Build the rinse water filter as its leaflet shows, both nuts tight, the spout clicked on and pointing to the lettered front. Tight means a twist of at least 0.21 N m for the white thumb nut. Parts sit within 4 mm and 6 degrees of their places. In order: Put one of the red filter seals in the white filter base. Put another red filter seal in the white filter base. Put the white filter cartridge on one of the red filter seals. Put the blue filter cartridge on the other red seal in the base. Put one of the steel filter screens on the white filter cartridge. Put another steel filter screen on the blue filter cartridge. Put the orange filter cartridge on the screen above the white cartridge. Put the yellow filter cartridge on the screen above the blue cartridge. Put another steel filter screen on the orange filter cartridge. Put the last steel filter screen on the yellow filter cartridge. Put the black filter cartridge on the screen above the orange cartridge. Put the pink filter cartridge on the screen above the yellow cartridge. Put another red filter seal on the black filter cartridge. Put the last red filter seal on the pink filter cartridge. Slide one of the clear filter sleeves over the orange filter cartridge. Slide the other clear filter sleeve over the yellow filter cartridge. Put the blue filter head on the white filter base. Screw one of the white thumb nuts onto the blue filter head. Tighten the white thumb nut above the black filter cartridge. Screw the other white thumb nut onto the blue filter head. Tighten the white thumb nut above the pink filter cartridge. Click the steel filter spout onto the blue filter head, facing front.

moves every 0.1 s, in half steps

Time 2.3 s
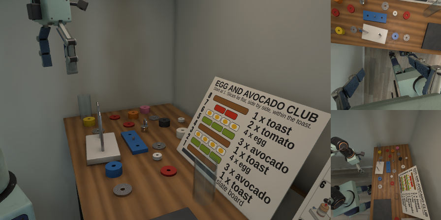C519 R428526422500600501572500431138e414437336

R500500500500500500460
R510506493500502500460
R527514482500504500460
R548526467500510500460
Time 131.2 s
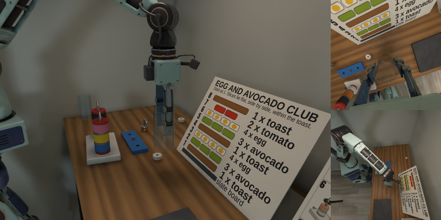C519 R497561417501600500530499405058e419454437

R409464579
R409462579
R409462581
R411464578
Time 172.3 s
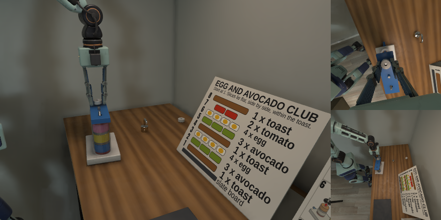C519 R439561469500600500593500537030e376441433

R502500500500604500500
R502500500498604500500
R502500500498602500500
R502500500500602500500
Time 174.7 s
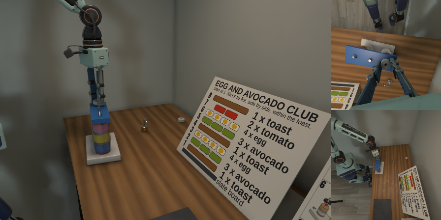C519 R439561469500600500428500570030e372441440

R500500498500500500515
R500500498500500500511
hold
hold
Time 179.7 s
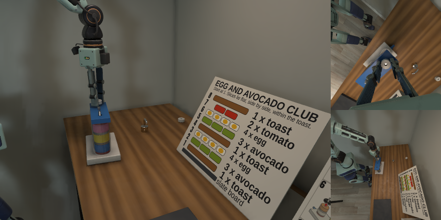C519 R439561469500600500530500595030e377441431

R500500498498602500500
R500500498498604500500
R500500500498602500500
R500500500498602500500
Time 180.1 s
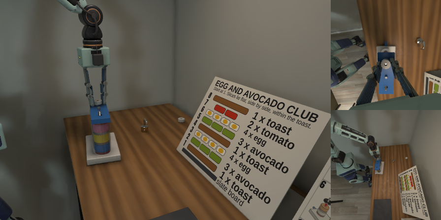C519 R439561469500600500589500546030e377441432

R500500500498602500500
R500500500498602500500
R502500500498604500500
R502500500500604500500
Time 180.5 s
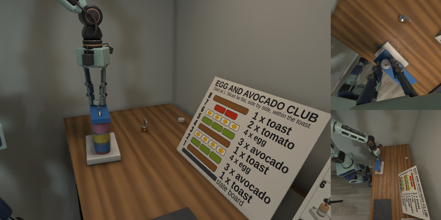C519 R439561469500600500595500469030e376441434

R502500500500604500500
R502500500500602500500
R502500500500602500500
R502500500500602500500
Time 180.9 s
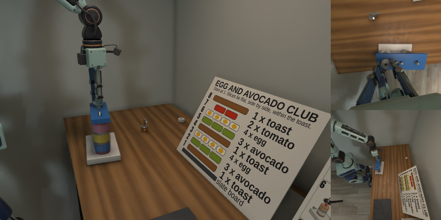C519 R439561469500600500545500411030e375441435

R502500500498604500500
R502500500498602500500
R504500498500602500500
R504500498498602498500
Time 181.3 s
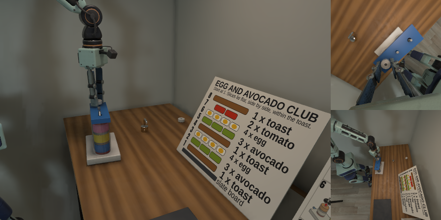C519 R439561469500600500469500405030e374441436

R502500498498602500500
R502500498498602500500
R502500498498602500500
R502500498498602500500
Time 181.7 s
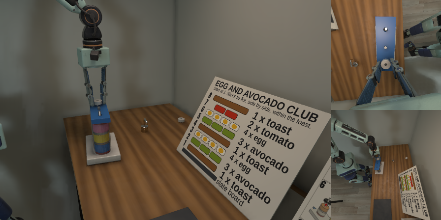C519 R439561469500600501416500445030e374441438

R502500498498604500500
R502500498498604500500
R502500498498602500500
R502500498498602500500
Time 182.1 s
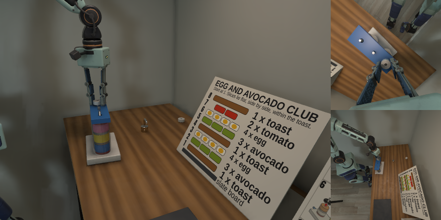C519 R439561469500600501405500530030e373441439

R502500498498602500500
R502500498498580500500
R500500498498536500500
R500500498500510500500
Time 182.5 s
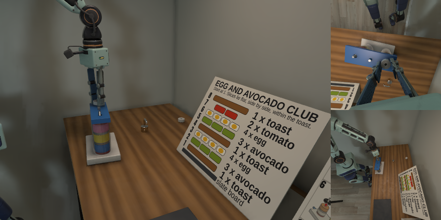C519 R439561469500600500428500570030e372441441

hold
hold
R500500498500500500515
R500500498500500500512
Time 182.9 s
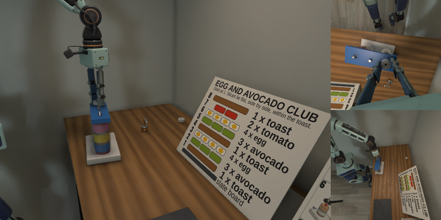C519 R439561469500600500429500570032e372441441

hold
hold
R500500500500486500500
R500500500500466500500
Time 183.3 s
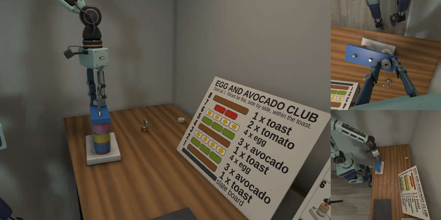C519 R439561468500600500423500564042e372441441

R500500500500440500500
R500500500500410500500
R500500500500394500500
R500500500500392500500
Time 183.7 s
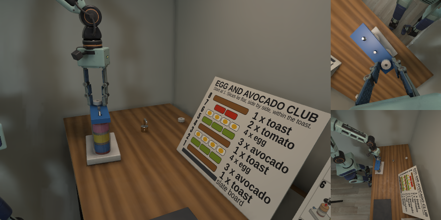C519 R439561468500600500400500501042e373441439

R500500500500390500500
R500500500500390502500
R500500500500390502500
R500500500502388500500
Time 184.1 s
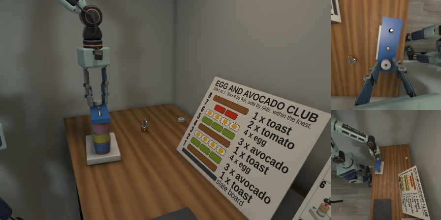C519 R439561469500600500433500426042e374441438

R500500500502388500500
R500500500500390500500
R502500500500390500500
R500500500500388500500
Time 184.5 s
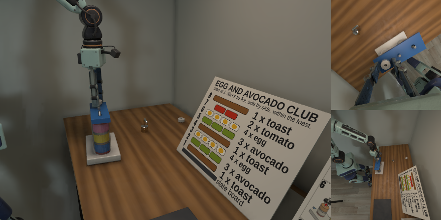C519 R439561468500600500511500401042e375441436

R500500500500390500500
R500500500500390502500
R500500500500390502500
R500500500502392500500
